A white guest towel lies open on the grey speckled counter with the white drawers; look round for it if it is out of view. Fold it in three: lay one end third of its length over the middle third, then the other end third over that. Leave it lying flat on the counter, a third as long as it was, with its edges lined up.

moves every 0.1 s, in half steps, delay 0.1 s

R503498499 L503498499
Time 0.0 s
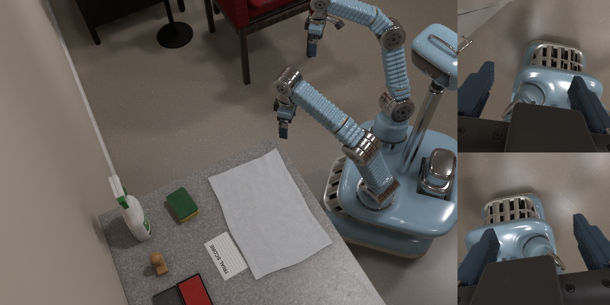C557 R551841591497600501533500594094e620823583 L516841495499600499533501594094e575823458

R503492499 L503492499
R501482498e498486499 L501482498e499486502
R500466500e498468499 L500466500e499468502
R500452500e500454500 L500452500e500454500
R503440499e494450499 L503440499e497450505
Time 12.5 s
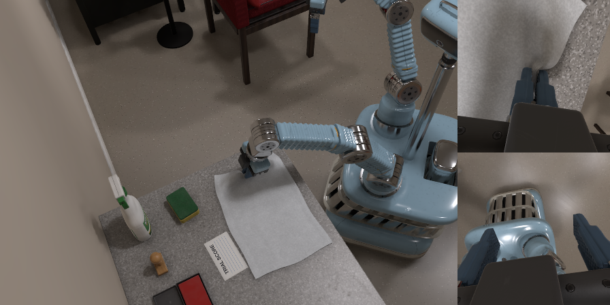C557 R551810591497600501533500594094e619793583 L481814432472596509460480589007e563800444

L506476490537500516500
L508474491538500517500
L509474489538500517500
L510476487538500517500
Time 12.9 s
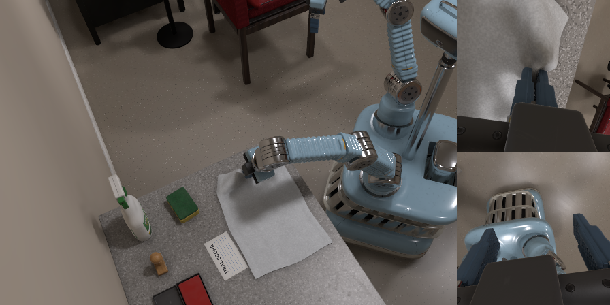C557 R551810591497600501533500594094e620793583 L482810430464589529463458583007e566800440

L508476486538500517500
L509478484537500516500
L511478481537500516500
L510480478535500515500
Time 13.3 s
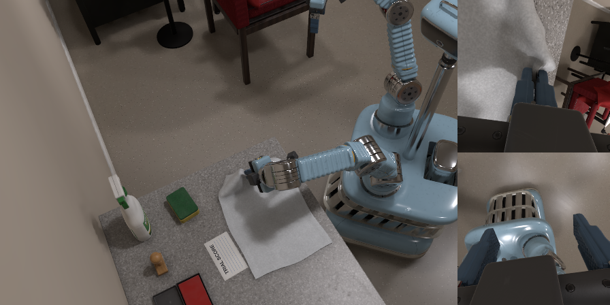C557 R551810591497600501533500594094e619793583 L483807427455575549468436570006e571800435

L510480478535500515500
L512482479532500516500
L512484479531500515500
L512488479527500513500
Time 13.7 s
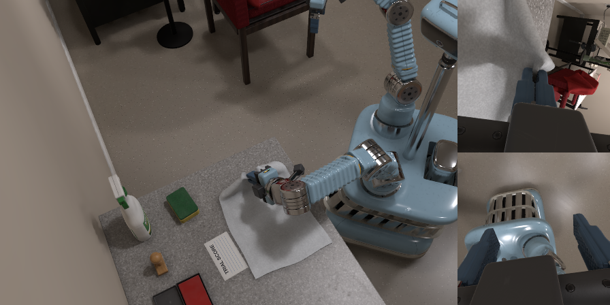C557 R551810591497600501533500594094e619793583 L485804422448555565477417551005e575800431

L511490481524502511500
L511492481522502510500
L511492481520500509500
L511494481519500506500
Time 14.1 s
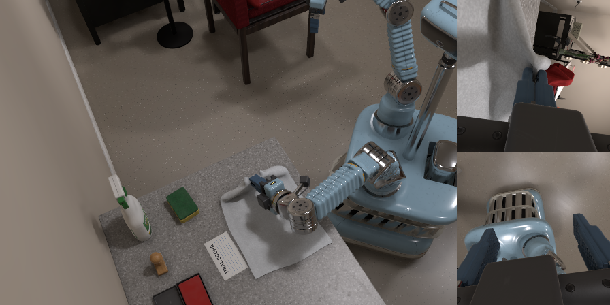C557 R551810591497600501533500594094e619793583 L487802419445540573483409537005e575801429

L512494484515500506500
L509494489510500503500
L505496496505500503500
hold
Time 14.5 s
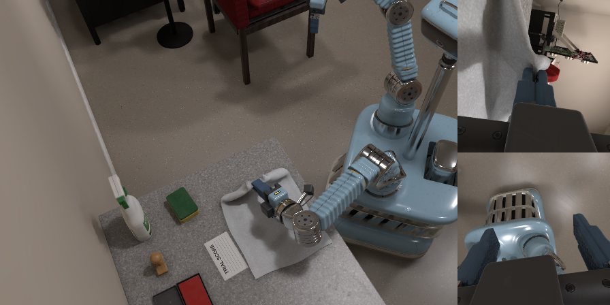C557 R551810591497600501533500594094e619793583 L488802416444532576486405530005e575801428

hold
hold
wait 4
L506496490509500505500
L513496477517500507500
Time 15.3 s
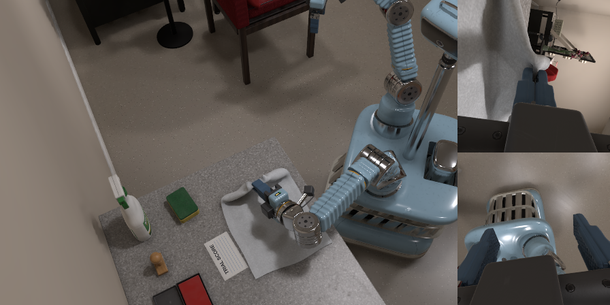C557 R551810591497600501533500594094e619793583 L488802415444530577487405528005e575802428

L515498469520502509500
L516500472517502507500
L513502473513502505500
L515502474
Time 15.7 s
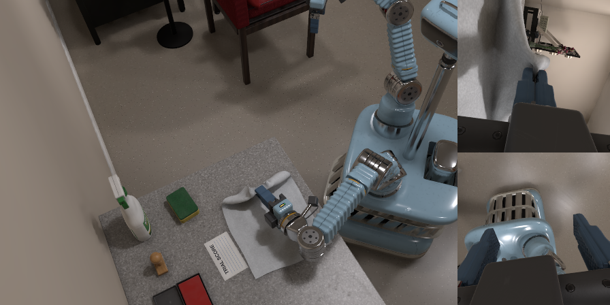C557 R551810591497600501533500594094e619793583 L490803410443518580492402517005e573804425

L513506473505500503500
L511508476503500502500
L511510476503502502500
L511510481
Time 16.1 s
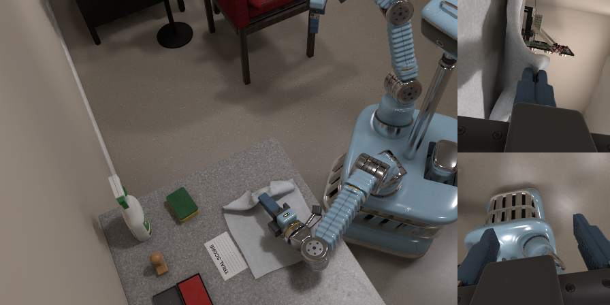C557 R551810591497600501533500594094e619793583 L492804405443516581493401514005e572805423

L507506488
L505500496
hold
hold
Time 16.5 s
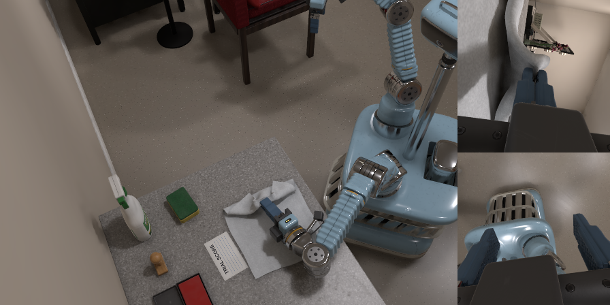C557 R551810591497600501533500594094e619793583 L493806403444515581493401514005e571807421

hold
L504504498487500495500
L507510492474500490500
L508514491467500486500
L508514491467500486500
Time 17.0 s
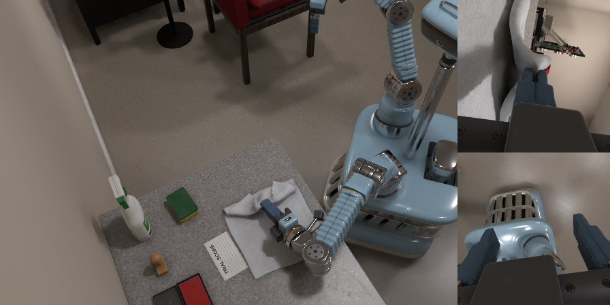C557 R551810591497600501533500594094e619793583 L494808401445528578488404526005e570808421

L506514494468500487500
L506512494469500489500
L505512496471500490500
L505512499472500489500
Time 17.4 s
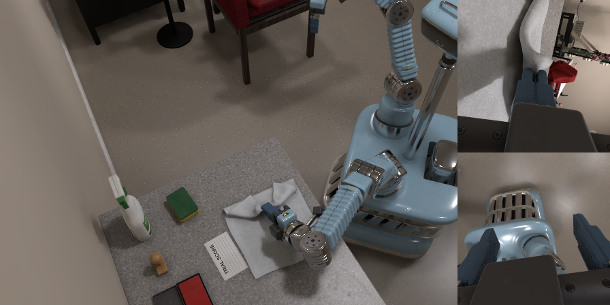C557 R551810591497600501533500594094e619793583 L494811400447545572482411542005e569808421

L504510500474500490500
L504506500475500491500
L503502499483500493500
hold
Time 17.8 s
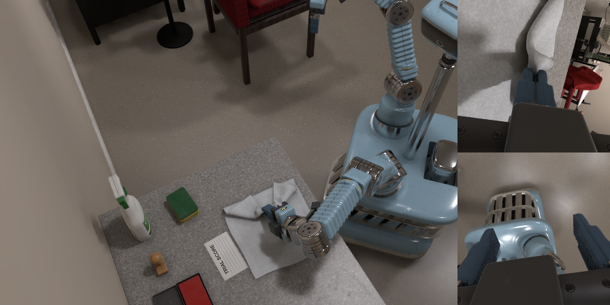C557 R551810591497600501533500594094e619793583 L495813400451561563476422557005e568808422

hold
hold
L504496500499500502514
L503494499499500502519
